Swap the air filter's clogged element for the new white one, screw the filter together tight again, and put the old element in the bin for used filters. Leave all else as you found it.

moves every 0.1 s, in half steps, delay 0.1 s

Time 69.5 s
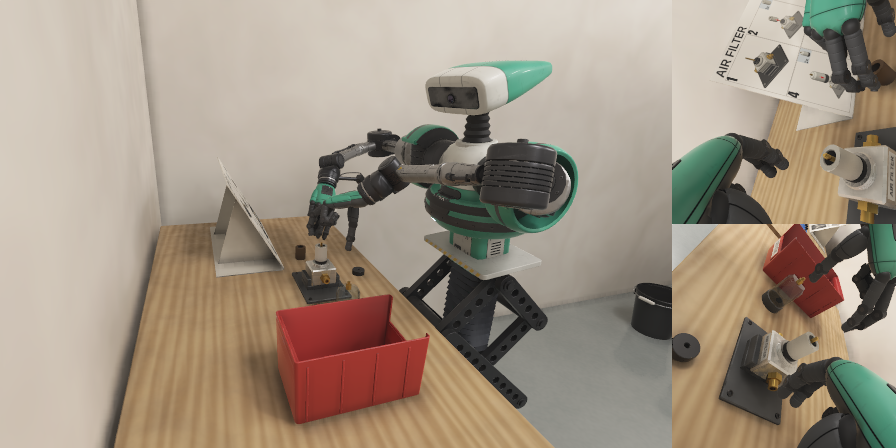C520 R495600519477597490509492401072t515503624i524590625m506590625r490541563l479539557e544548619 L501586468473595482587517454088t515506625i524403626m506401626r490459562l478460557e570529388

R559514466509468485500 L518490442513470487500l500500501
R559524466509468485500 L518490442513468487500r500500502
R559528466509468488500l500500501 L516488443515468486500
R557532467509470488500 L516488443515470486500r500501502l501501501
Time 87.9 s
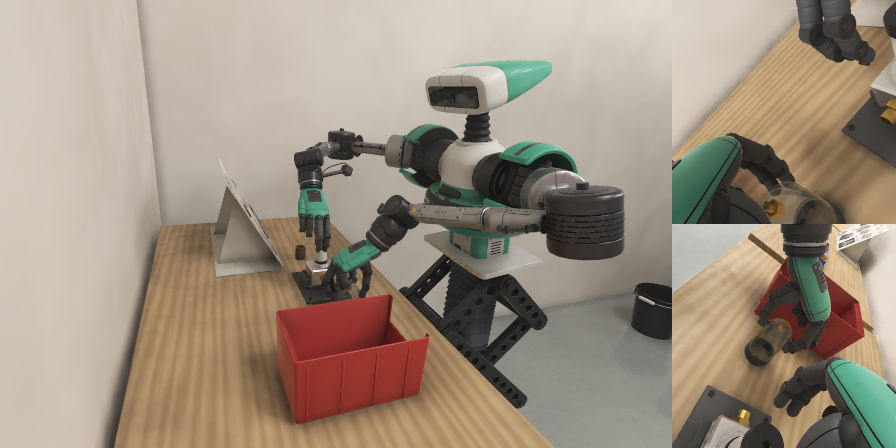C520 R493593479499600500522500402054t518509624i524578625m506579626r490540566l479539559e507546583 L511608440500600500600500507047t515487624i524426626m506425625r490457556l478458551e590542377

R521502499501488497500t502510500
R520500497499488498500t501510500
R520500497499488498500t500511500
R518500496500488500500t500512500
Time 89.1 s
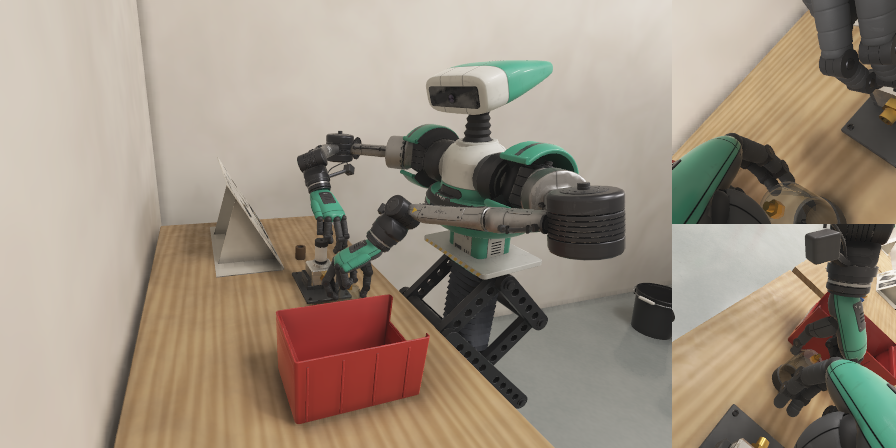C520 R502593478500600501546501411042t521521624i524578625m506579626r490540566l479539559e506548579 L511608440500600500600500507047t515487624i524426626m506425625r490457556l478458551e590542377

R502500487499488498500t488499499
Rt488496499
Rt488493500
Rt490490500
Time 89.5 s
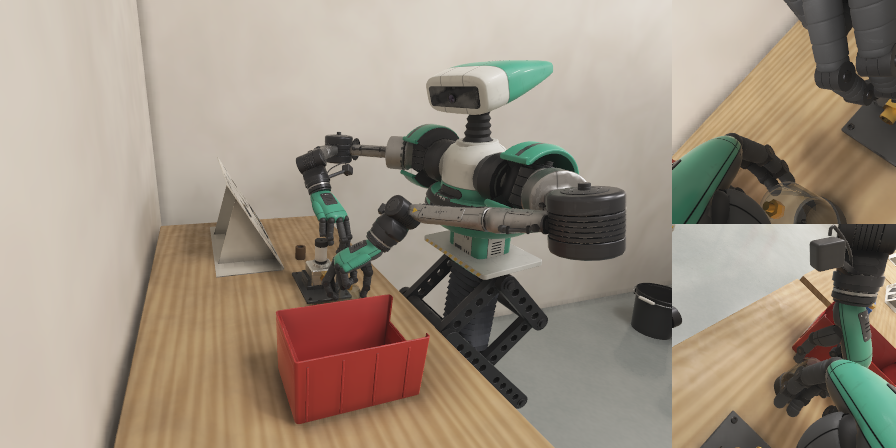C520 R503593476500600500551500414038t516525623i524578625m506579626r490540566l479539559e505549576 L511608440500600500600500507047t515487624i524426626m506425625r490457556l478458551e590542377

Rt491487500
Rt491485500
R493502500t491483500
R492502498t491481500
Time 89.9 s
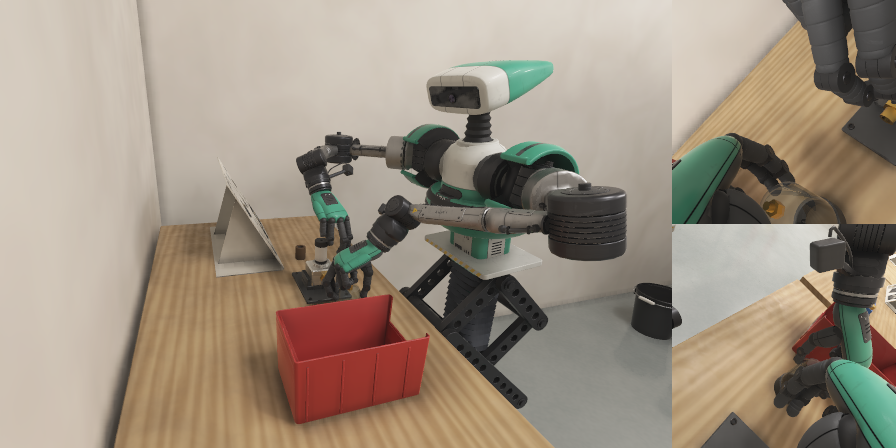C520 R503593475500600500551500414040t515523623i524578625m506579626r490540566l479539559e505549576 L511608440500600500600500507047t515487624i524426626m506425625r490457556l478458551e590542377

R490502495t491481500
R487504494t491481500
R485504495t491482500
R486504497t490482499
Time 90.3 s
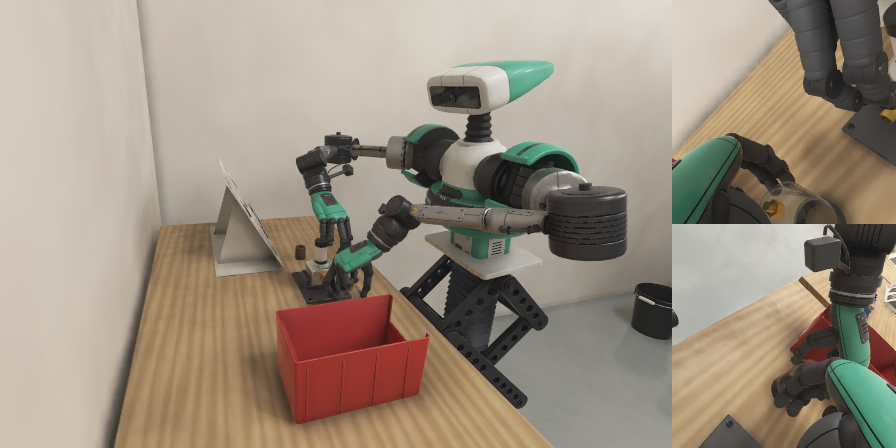C520 R503593473501600500551500414044t516519624i524578625m506579626r490540566l479539559e504549574 L511608440500600500600500507047t515487624i524426626m506425625r490457556l478458551e590542377

R485506498t490481499e497494492
R483506499t491481499
R482506502t493480499
R484506505500498500500t496479499
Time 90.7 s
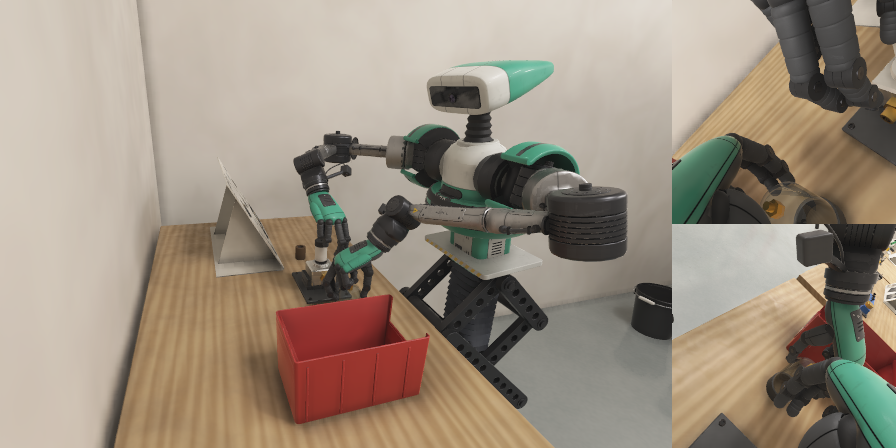C520 R501593471500600500551500414046t508517623i524578625m506579626r490540566l479539559e503548572 L511608440500600500600500507047t515487624i524426626m506425625r490457556l478458551e589542377

R487506506t501478499
R490506506t505480500
R493504507t509485500
R494504506t512492501
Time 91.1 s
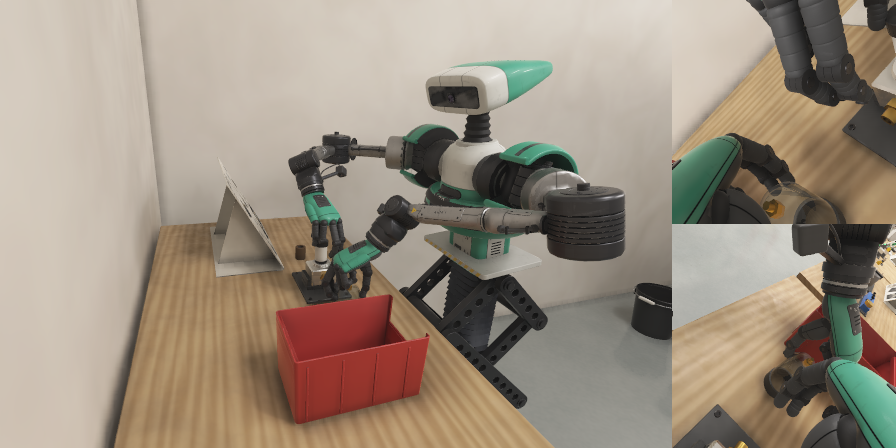C520 R498593471499600500552500415063t503501623i524578625m506579626r490540566l479539559e503548572 L511608440500600500600500507047t515487624i524426626m506425625r490457556l478458551e589542377

R494504506t514498501
R494502506t515503501
R494502506t514506501
R497502507t514508501
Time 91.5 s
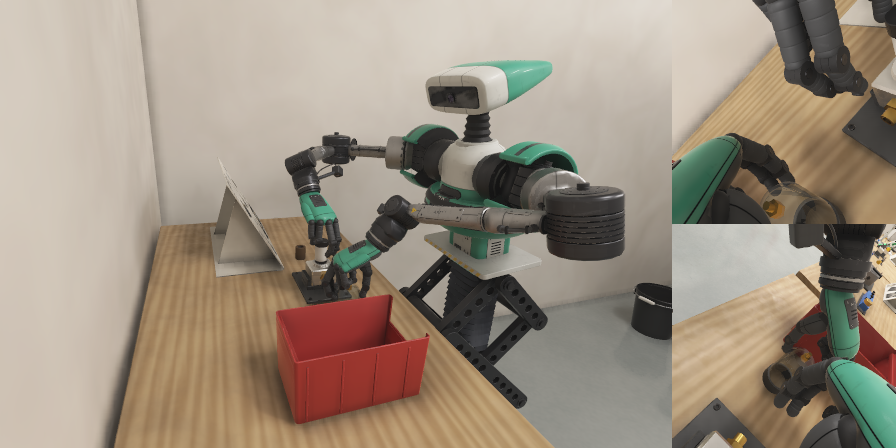C520 R496593472499600500552500415062t511501624i524578625m506579626r490540566l479539559e503548571 L511608440500600500600500507047t515487624i524426626m506425625r490457556l478458551e589542377

R498502508t513509501
R499502510t512509500
R502504511t511509500
R502504511t511508500
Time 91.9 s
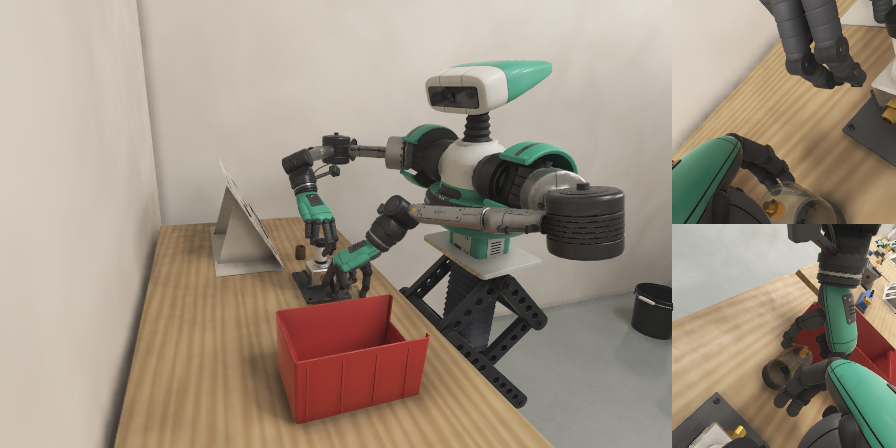C520 R494593473499600500552500415054t514509624i524578625m506579626r490540566l479539559e503549572 L511608440500600500600500507047t515487624i524426626m506425625r490457556l478458551e590542377

R503502512t511507500
R505502511
R508504509
R509504506
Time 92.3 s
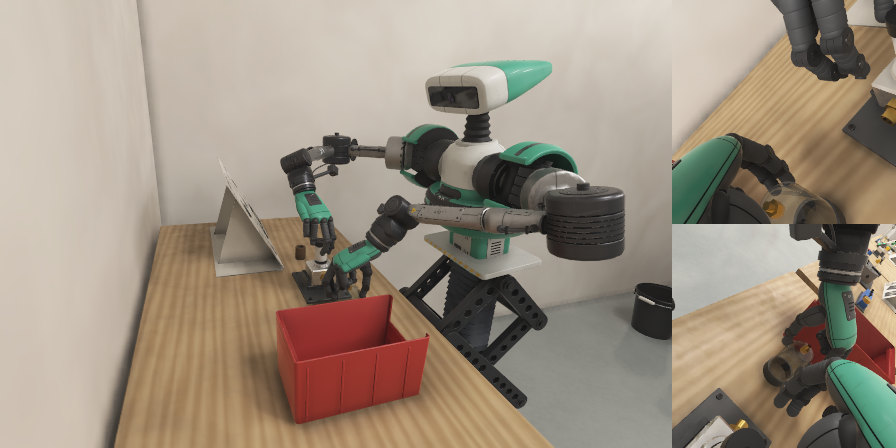C520 R493593474499600500552500415049t515515624i524578625m506579626r490540566l479539559e503549573 L511608440500600500600500507047t515487624i524426626m506425625r490457556l478458551e590542377

hold
hold
R510504508t510501500
R509504511
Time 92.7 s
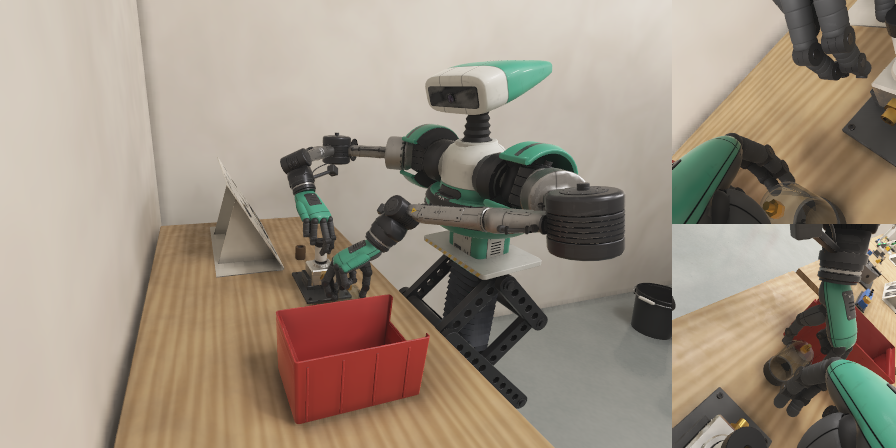C520 R493593475499600500552500415049t515515624i524578625m506579626r490540566l479539559e504549573 L511608440500600500600500507047t515487624i524426626m506425625r490457556l478458551e590542377

R508502514t510500501 Lt501480497m501510497
R508502514
R510502513
R512504511
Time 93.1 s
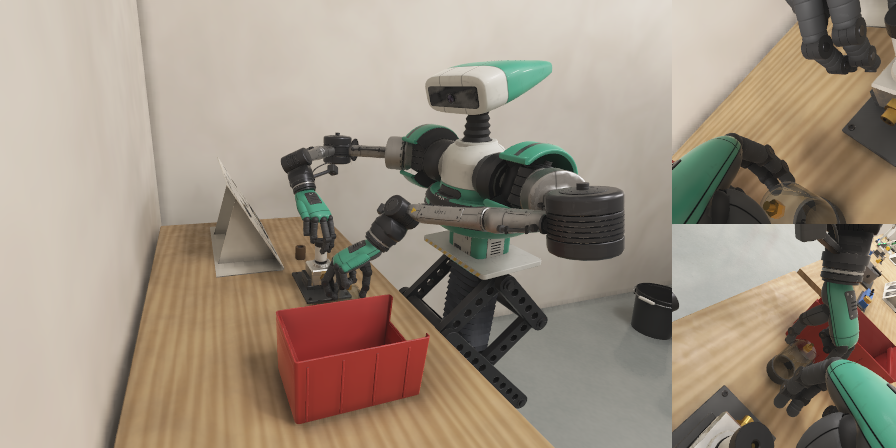C520 R493593477499600500552500415054t518510625i524578625m506579626r490540566l479539559e504549575 L511608440500600500600500507047t515487624i524426626m507425625r490457556l478458551e589542377

R512504509t506506500
R514502508t504507499
R514502508t503508499
R513502506t502509499
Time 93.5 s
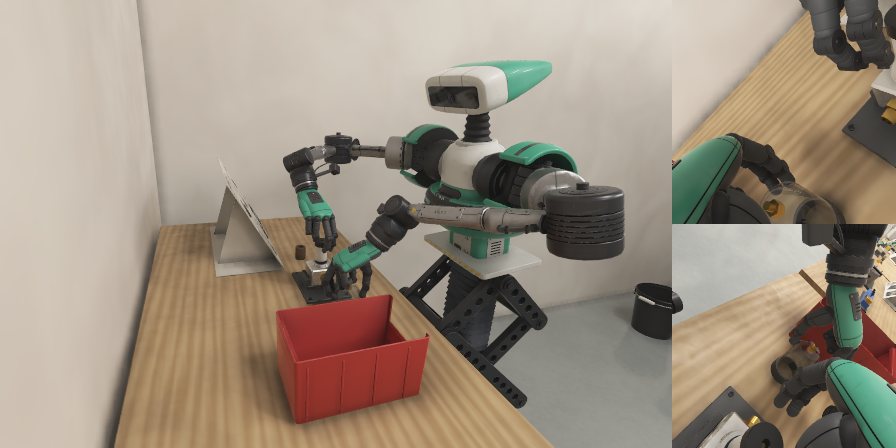C520 R494593479499600500552501415054t520509625i524578625m506579626r490540566l479539559e505549577 L511608440500600500600500507047t515487624i524426626m507425625r490457556l478458551e590542377

R515502505t501509499
R514502503t500509499
R515502502t499510499
R516500499t498510500
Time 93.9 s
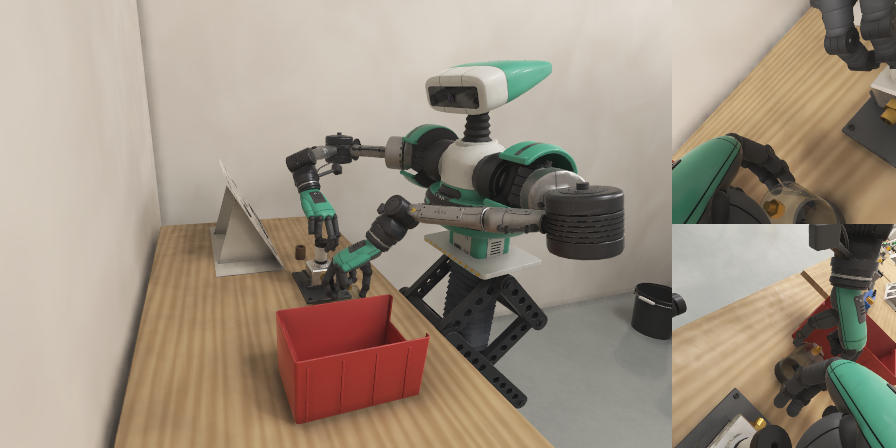C520 R496594481499600500552501414052t519511624i524578625m506579626r490540566l479539559e506549579 L511608440500600500600500507047t515487624i524426626m507425625r490457556l478458551e590542377

R515500498
R515500498t498510500
R516500495t498511499
R515502493t498512499
